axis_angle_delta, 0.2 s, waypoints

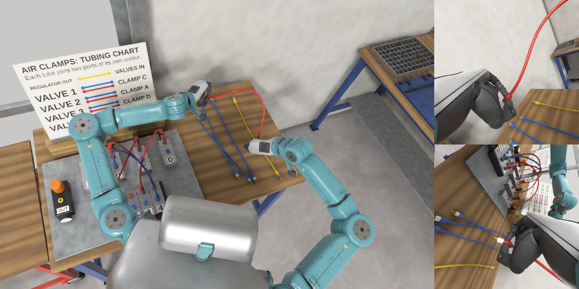R 564 -16 206, 61 14 -78, -36 93 -12, 2, tips 18 34 106, 18 57 107, 6 45 63. L 656 233 231, 46 -24 -85, -89 -15 -44, 1, tips 18 -35 106, 19 -57 108, 6 -45 63. Base. Camera -38 -1 1125, 50 11 -86, 41 -90 12

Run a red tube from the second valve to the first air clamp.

right position: 2.7 -1.0 2.2; rotation: 0.49 -0.83 -0.25 10.0; gripper: 0.0; thumb: 0.0 0.8 -0.4; index: 0.1 -0.8 -0.4; middle: 0.0 0.0 0.0
left position: -0.5 -1.7 2.7; rotation: -0.79 -0.13 0.59 10.1; gripper: 0.0; thumb: 0.2 -1.9 -1.1; index: 0.4 1.9 -1.3; middle: 0.0 0.0 0.0
base: 0.0 0.0 0.0
